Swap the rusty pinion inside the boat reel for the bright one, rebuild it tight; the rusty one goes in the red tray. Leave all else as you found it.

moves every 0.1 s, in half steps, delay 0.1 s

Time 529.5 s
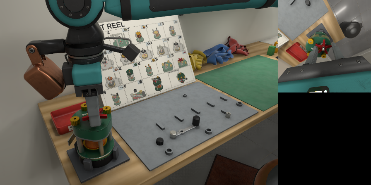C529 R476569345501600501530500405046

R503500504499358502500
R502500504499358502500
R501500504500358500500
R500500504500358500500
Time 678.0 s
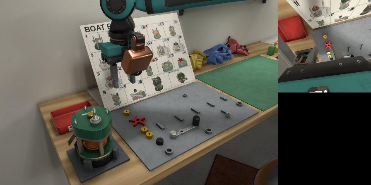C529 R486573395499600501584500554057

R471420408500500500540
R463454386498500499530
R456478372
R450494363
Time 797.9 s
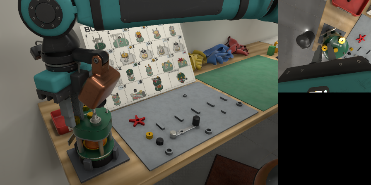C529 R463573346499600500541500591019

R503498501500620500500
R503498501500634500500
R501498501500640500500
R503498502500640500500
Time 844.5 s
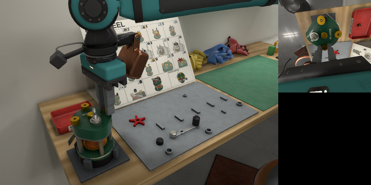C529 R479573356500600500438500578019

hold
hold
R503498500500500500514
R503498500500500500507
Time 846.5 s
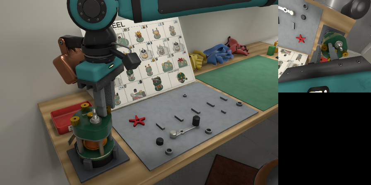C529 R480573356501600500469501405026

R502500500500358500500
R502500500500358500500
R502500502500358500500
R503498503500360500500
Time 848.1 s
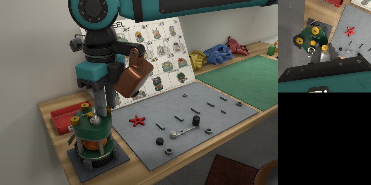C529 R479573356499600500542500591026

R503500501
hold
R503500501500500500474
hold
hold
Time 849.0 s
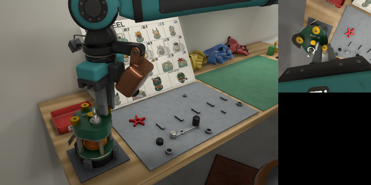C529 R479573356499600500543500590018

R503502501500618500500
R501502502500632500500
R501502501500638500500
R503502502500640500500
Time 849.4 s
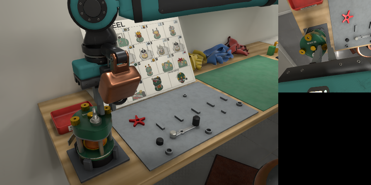C529 R479573356500600501589500546018

R503500503500640500500
R504500503500638500500
R504500502500638500500
R504500501500640500500
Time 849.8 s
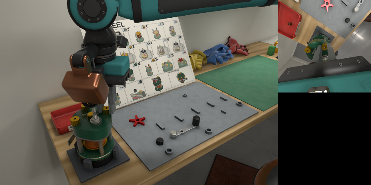C529 R479573356500600501595500470018

R503500503500640500500
R504500502500640500500
R504500501500640500500
R503500502500640500500
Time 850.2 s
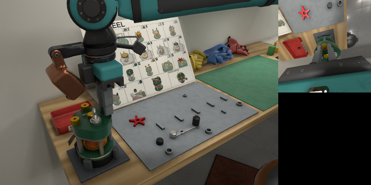C529 R480573356501600501536500407018

R506500502500640500500
R506502503500638500500
R504502502500638500500
R504500501500640500500
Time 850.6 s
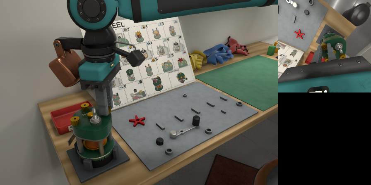C529 R480573356501600500468500405018

R504500500500640500500
R504500499500640500500
R504500498500640500500
R506500499500640500500
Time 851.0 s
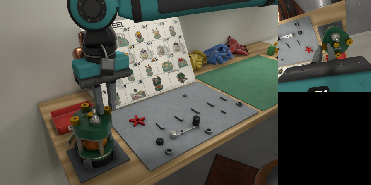C529 R479573356501600500410500456018

R504500500500640500500
R504500499500640500500
R504500498500640500500
R503500497500632500500
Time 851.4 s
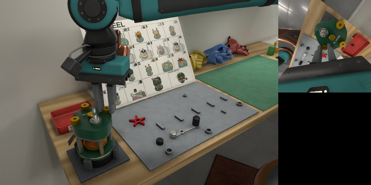C529 R479573356500600500409500542018

R503500496500596500500
R502500499500554500500
hold
R501500499
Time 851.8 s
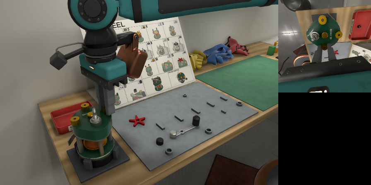C529 R479573356500600500434500575018

hold
hold
R503500497499522502500
R503500497499540502500
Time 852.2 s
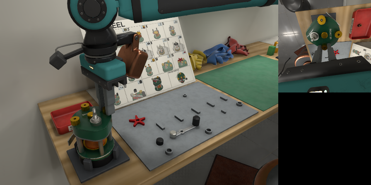C529 R479573356500600500435500576018

R503500497499538502500
R502500497499524502500
hold
hold
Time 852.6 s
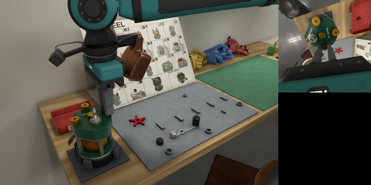C529 R479573356500600500449500586018

hold
hold
R501500498500522500500
R501500498500540500500
R501500498500538500500
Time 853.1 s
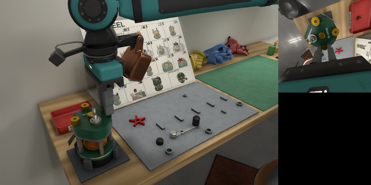C529 R479573356500600500455500589018

R501500498499524502500
hold
hold
hold
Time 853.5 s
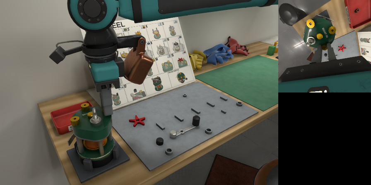C529 R479573356500600500467500594018

hold
R501500498499502502515
R501500498499502502509
R503500499
hold
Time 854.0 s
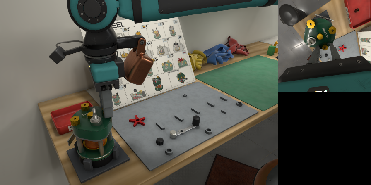C529 R479573356500600500468500595029

hold
hold
hold
R502482501
R501462503498498499500
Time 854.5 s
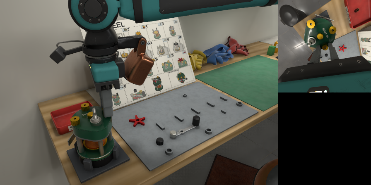C529 R479573356499600500468500595027

R503440503498496499500
R504430506500490500504
R508438509500468500500
R510456514500442500506
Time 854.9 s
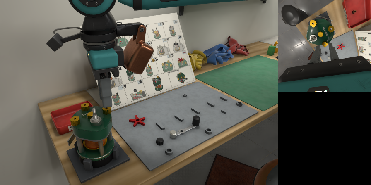C529 R479565356500600499466500594031

R513478520500410500500
R516492526500384500506
R518496527500370500500
R520498528500362500507
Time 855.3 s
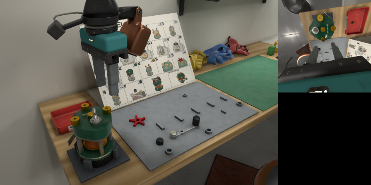C529 R480560358500600499430500571043

R519498528500362500500
R520500531500360500506
R519498531500360500500
R518498532500360502506
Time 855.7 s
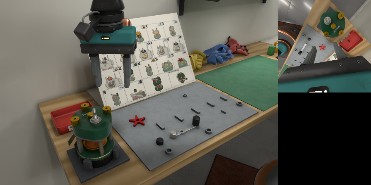C529 R484560363501600499400501501056

R521498530500360502500
R520500530499360502504
R521500530500360500500
R517500531500360500500
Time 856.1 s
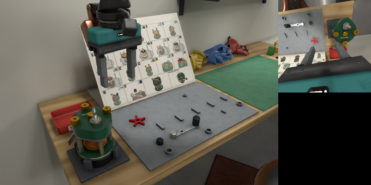C529 R487559367501600500429500429066

R518500531500360500500
R519500531500360500500
R518500531500360500500
R518500530500362500500
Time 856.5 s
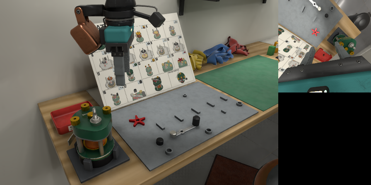C529 R490559373501600500501500400066

R518500530500362500500
R520500530500360500500
R519502530500360500500
R518506530499360499500
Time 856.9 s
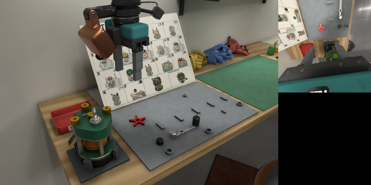C529 R492559378500600501572501430066

R520516530499362498500
R520530529500366500500
R519554525500376500500
R514578520500392500500
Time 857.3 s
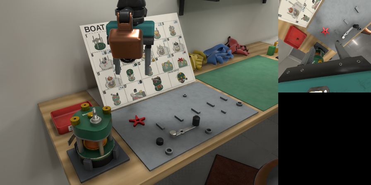C529 R495562383500600501599500511066

R507604516500422500500
R500624511500450500500
R500628509500474500500
R503622506
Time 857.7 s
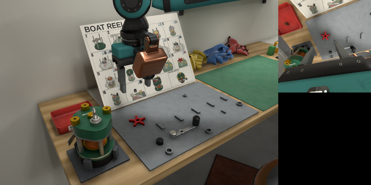C529 R495579386500600500586500552066

R506598506
R508572503
R506542502
hold
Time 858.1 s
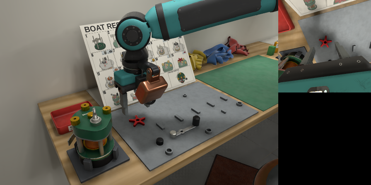C529 R496594387500600500584500554066

hold
hold
hold
R504510500500502500500
R508520503500504500497
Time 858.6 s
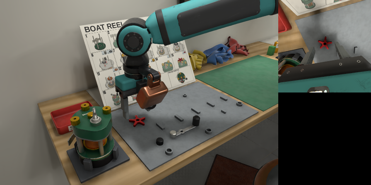C529 R496596387500600500584500554066

R510530504500504500507
R508532505500504500497
R507530504
R504526500
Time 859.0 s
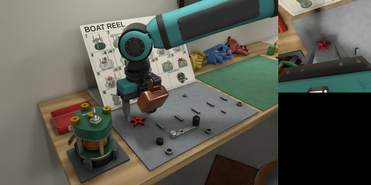C529 R497600387500600501585500553062

hold
R503508499
hold
hold
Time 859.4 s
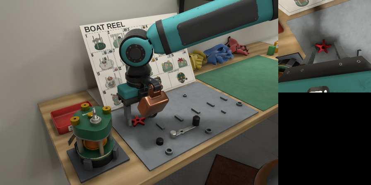C529 R497603387500600501585500552060

hold
hold
hold
R502500501500500500479
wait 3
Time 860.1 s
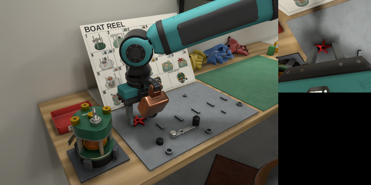C529 R497603387500600501585500552046

R503494499
R503480499500500500493
R503468499
R503464502500500500504
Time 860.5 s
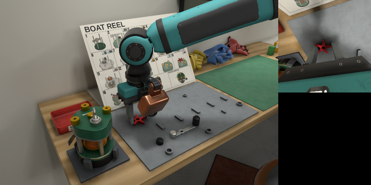C529 R497601387500600501585500552046

R503470502
hold
hold
hold
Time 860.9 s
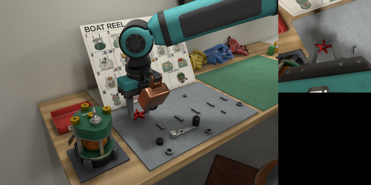C529 R498597387500600501585500552046

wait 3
R503484499
R504464498
R502430497
R502402497
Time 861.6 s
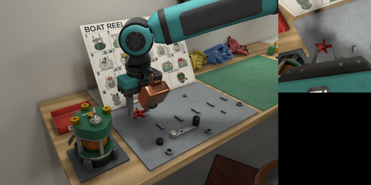C529 R498595387500600501585500552046

R500380493500498500500
R497370489500494500500
R487376476500484500500
R476392459500472500500
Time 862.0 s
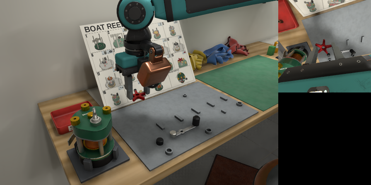C529 R497575385500600501584500554046

R462416437500456500500
R450436418500442500500
R441462398500430500500
R437482384499424499500
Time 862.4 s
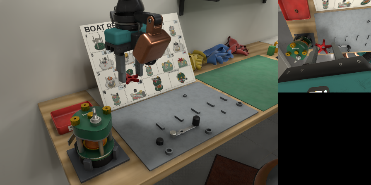C529 R492561377500600501572500570046

R438498377497420500500
R441504380498422501500
R451504397498432501500
R460506419498446501500
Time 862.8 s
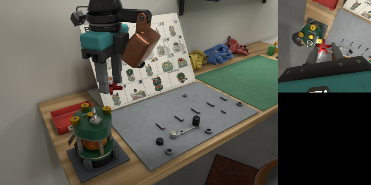C529 R481559358500600500536500593046

R473514447498464501500
R484518470500478500500
R494518489
hold
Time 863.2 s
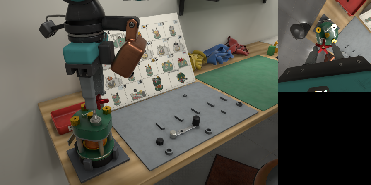C529 R475562346500600500510500599046

hold
hold
hold
R502506502
R500512504
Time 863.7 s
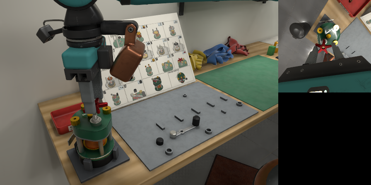C529 R475562346500600500509500600046

R502516504
R503518506
R504520504
R502524502
